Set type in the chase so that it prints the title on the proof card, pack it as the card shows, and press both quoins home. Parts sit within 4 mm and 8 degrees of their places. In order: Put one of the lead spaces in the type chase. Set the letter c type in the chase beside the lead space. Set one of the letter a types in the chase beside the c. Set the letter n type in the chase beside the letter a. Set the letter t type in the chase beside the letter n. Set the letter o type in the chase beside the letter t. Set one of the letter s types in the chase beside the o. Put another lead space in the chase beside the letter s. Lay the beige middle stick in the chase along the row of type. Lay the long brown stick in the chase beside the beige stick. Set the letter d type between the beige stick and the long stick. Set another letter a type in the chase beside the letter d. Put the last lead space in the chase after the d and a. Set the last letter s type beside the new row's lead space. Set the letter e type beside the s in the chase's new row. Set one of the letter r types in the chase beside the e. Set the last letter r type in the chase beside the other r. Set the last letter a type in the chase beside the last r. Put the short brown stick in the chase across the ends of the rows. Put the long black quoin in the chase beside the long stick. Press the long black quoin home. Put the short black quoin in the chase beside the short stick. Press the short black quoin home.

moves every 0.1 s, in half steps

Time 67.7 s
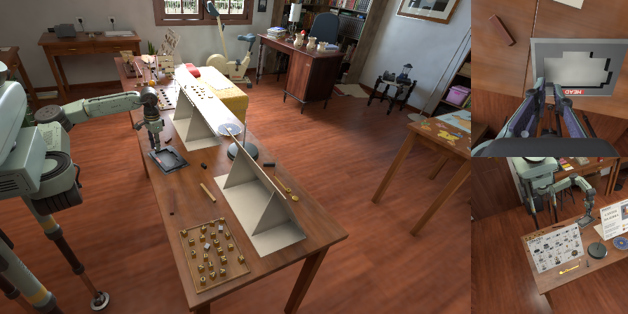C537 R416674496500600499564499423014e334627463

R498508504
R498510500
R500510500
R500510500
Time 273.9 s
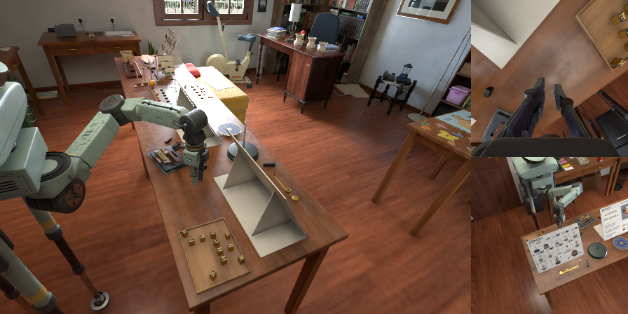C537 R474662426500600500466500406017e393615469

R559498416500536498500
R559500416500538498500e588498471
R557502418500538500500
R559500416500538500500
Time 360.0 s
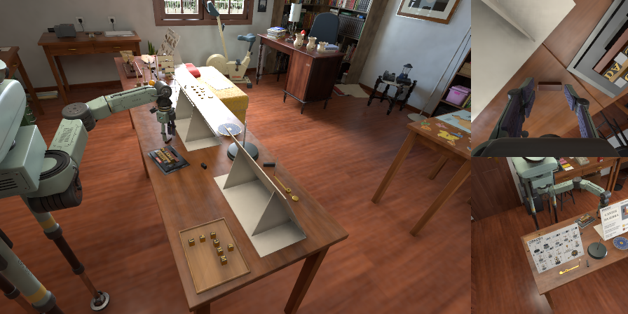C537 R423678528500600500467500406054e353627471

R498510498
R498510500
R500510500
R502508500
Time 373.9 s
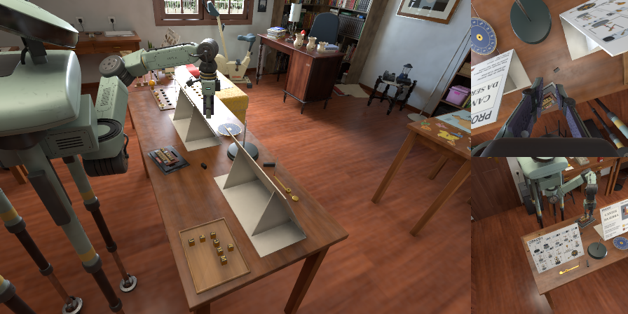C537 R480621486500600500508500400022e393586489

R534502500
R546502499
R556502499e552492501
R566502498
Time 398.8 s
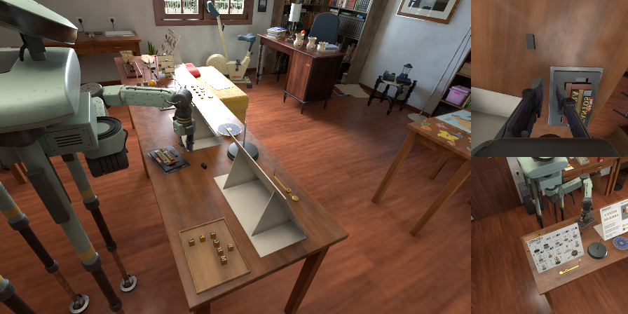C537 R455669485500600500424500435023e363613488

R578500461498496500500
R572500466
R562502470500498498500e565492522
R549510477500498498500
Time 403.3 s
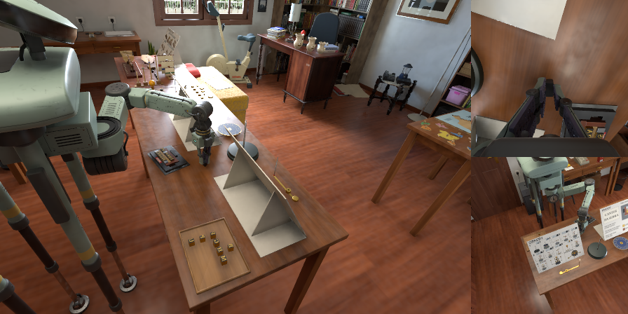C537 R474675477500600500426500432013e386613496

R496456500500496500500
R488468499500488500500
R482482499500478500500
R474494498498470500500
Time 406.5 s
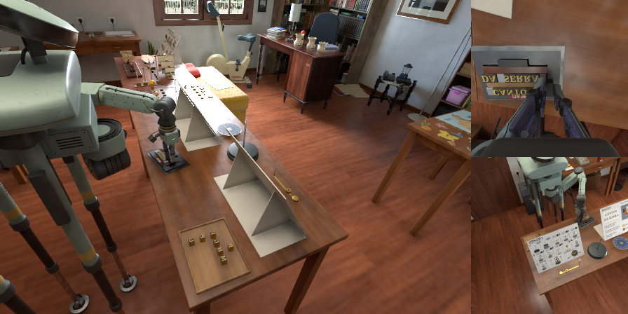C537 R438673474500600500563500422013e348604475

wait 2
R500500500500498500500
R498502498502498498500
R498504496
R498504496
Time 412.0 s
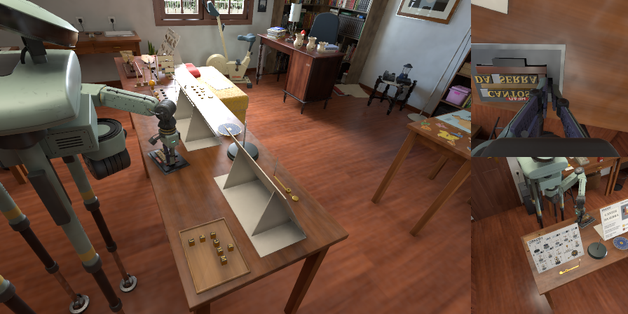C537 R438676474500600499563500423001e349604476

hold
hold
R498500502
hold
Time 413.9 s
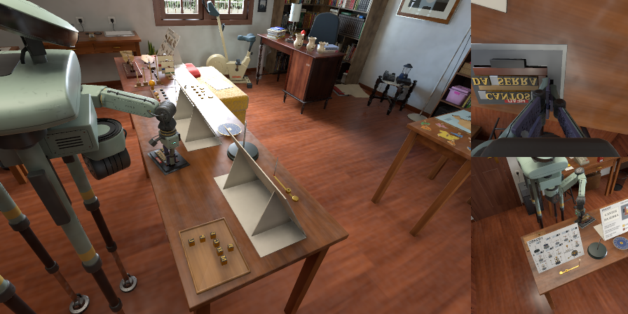C537 R438678474500600500564500423000e349605476

R500508498
hold
R500510498
R500512498
hold
R500514498
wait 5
R500508498
R500500498
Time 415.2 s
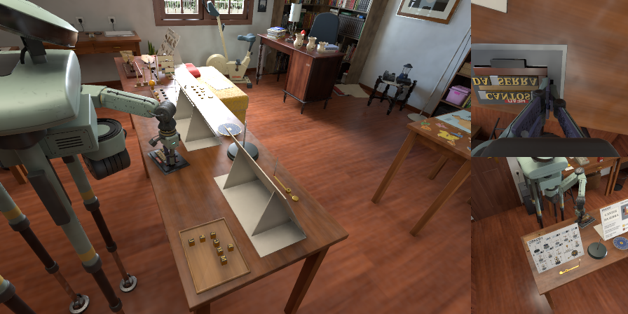C537 R438678474500600500563500423000e349606476

R500486498
R500472500
R500458500e497476490
R500452502500500500540
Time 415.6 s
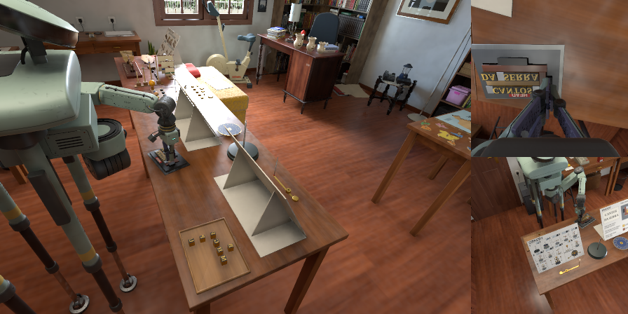C537 R438672474500600500563500423000e348603475

R498444508500500500540
R495438518500500500540
R492440529500500500540
R488442535500500500540e493480484
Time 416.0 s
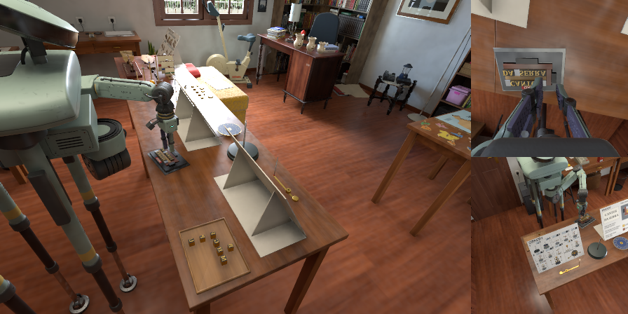C537 R437659478500600500563500423028e347599472

R486450537500500500540
R488456535500500500540
R490462531500500502540
R490466527500500502539
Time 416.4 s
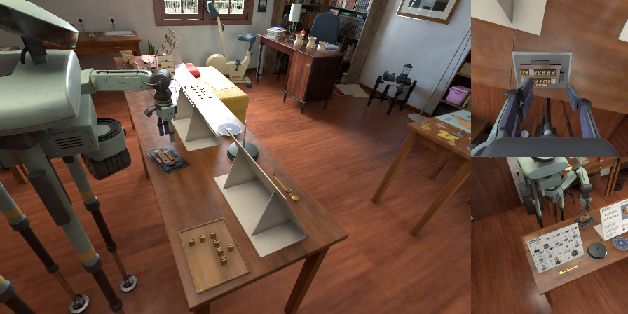C537 R434650485500600500563500423064e346597470

R493474520
R493478516
R495484512
R497490510e500492496
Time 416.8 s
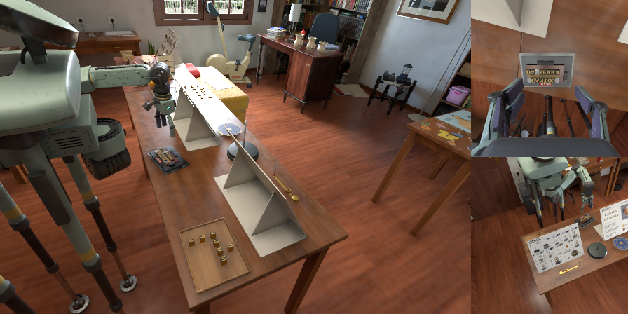C537 R433645488500600500563500423090e346596469

hold
hold
R500500500
hold
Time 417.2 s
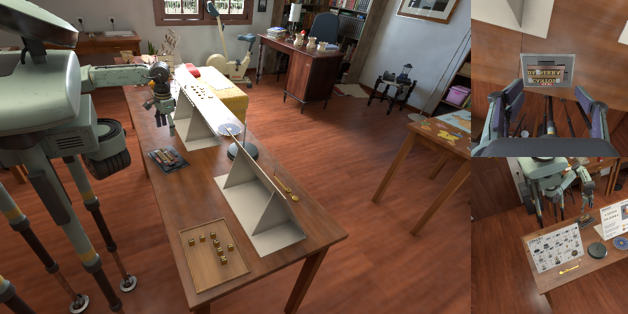C537 R433645489500600500563500423090e346595469

hold
hold
hold
hold
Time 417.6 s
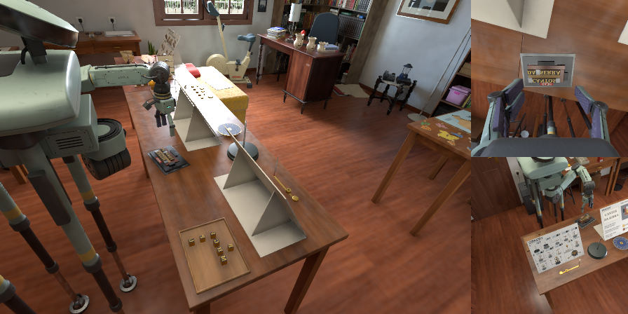C537 R433645489500600500563500423090e346595469

done
